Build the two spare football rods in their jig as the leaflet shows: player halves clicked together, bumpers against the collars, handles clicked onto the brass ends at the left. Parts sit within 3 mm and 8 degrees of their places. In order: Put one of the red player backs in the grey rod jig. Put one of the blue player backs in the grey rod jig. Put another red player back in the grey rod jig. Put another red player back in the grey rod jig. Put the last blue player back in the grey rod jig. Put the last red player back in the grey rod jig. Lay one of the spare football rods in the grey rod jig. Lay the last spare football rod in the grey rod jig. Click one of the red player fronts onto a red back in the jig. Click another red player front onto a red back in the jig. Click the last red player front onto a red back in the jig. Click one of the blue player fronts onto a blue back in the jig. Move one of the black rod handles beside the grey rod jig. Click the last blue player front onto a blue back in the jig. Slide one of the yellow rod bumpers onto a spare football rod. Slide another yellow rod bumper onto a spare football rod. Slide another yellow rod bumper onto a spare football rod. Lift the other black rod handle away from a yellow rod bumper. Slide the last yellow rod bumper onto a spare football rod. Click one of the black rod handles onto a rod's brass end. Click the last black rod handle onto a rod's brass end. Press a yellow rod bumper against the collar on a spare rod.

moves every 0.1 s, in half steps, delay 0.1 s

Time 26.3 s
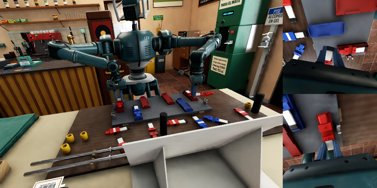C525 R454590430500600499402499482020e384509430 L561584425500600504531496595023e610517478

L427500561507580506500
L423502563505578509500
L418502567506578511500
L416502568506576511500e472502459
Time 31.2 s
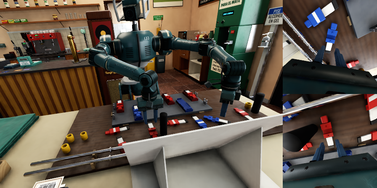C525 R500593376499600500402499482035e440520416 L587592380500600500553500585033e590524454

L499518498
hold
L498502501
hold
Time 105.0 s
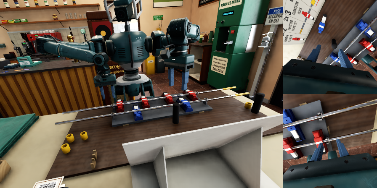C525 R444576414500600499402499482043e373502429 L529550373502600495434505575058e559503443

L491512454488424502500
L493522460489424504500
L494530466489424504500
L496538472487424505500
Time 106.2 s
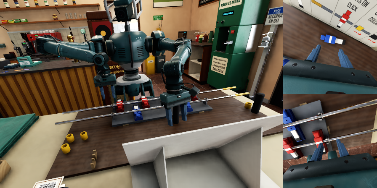C525 R444576414500600499402500482043e372502429 L527587359507598482408500461058e549523438

L500536500
L500516500
hold
hold
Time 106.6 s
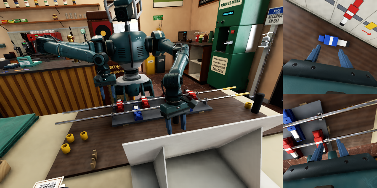C525 R444576414500600499402500482043e372502429 L527594359507598482408500461058e548525438

L502508499
L501518497
L501526497
L500528496
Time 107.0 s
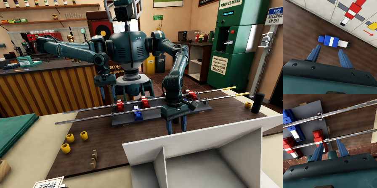C525 R444576414500600499402500482043e373502429 L527597359507598482408500461058e547527438

L501522497
L501512497
L502506499
hold
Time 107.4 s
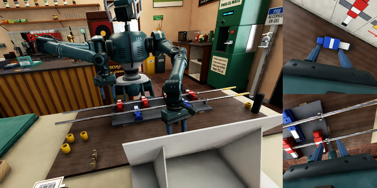C525 R444576414500600499402500482043e373502429 L527601358507598482408500461058e545529438

L500500500
L500500500500500500460
L500500500500500500460
L500500500500500500460
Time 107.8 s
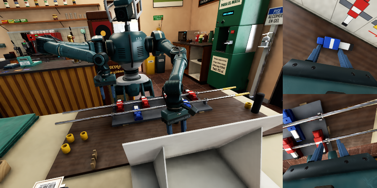C525 R444576414500600499402500482043e373502429 L527601358507598482408500461048e545529438

L500500500500500500460
L500500500500500500490
L500500500500500500490
L500500500500500500490
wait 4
L489500506
L479500512
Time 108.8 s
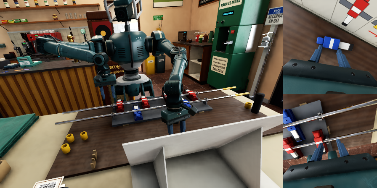C525 R444576414500600499402500482043e373502429 L527601359507598482408500461047e546529438

L473498519
L470498522e511484500
L465498521e507484502
L462500523
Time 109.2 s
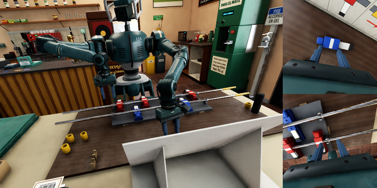C525 R444576414500600499402500482043e373502429 L520600363507598482408500461047e548526438

L462502525
L465498521
L472498517
L481500513
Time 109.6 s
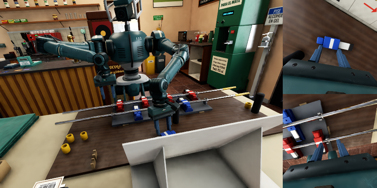C525 R444576414500600499402500482043e373502429 L513600368507598482408500461047e548525438

L490500508
hold
hold
hold
L500500500500500500515
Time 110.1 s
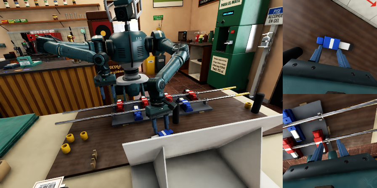C525 R444576414500600499402500482043e373502429 L512600369507598482408500461047e548525438

L500500500500500500511
hold
hold
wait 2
R493484498 L500482500
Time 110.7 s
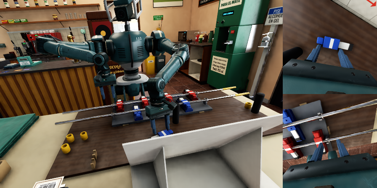C525 R444576414500600499402500482043e373502429 L512600369507598482408500461058e548525438

R482470496 L500466500499496503488
R443470489 L498464501500472511500
R406482482 L496474500501448521500
R399502480 L495484498501434525500
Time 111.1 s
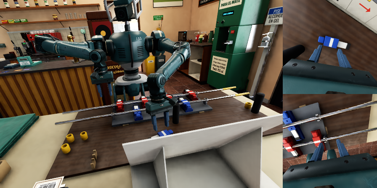C525 R435571413500600499402500482043e362502437 L511595369504598483414495449046e551523438

R415520485e448522554 L496490495502428529500
R452526492e473512529 L497494493506428528500
R482526496 L496494489508428527500
R496518500 L496496489511426528500
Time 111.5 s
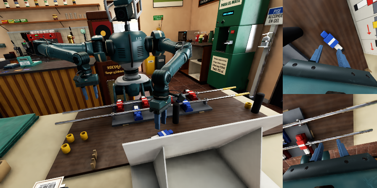C525 R420575410500600499402500482043e355506444 L511592367493599485455484412046e552524439

L496498489512428527500
L496496489514430527500
L493496488516430526500
L495500487517440522500
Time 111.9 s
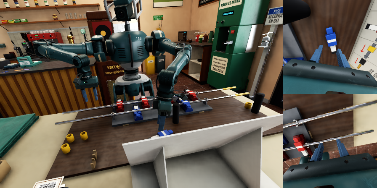C525 R420576410500600499402499482043e355506444 L509591365480597487510489401046e551526439

L498502488514452516500
L500508487507472508500
L498514490503490503500
L500512494
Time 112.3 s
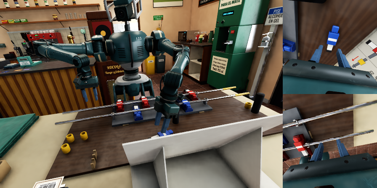C525 R420576410499600499402499482043e355506444 L509592362474596489540500408046e547528438

L499506498
hold
L500500500
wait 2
L500508500
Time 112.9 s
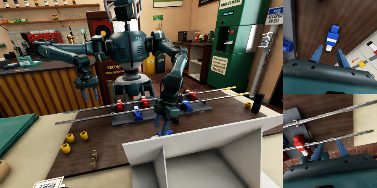C525 R420576410499600499402499482043e355506444 L509594362474596489539501408046e546529438

L500518500
L502526499
L502526499
L500522500
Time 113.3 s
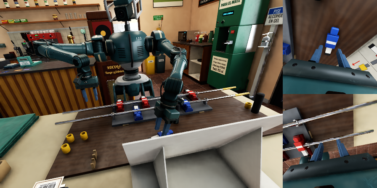C525 R420576410499600499402499482043e355506444 L509598361474596489539501408046e545531438

L500514500
L500506500497500499500
hold
L500500500500500500500
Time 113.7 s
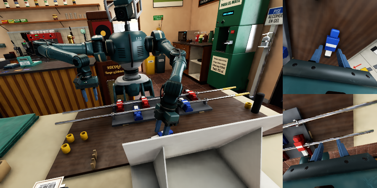C525 R420576410499600499402499482043e355506444 L509600361474596488539499408046e545532438

L500500500500500500460
L500500500500500500460
L502500499500500500460
hold
